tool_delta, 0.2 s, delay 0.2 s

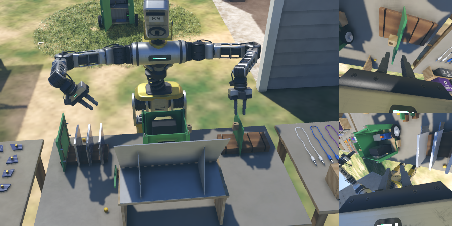R -361 1004 1379, 63 77 12, -75 64 -14, 24. L 353 1107 1461, 4 94 -34, 100 -1 9, 30. Base. Camera 1334, 0 61 80, 100 0 0

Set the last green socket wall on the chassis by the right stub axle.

R500500500 L502503500500500500500 B500500500
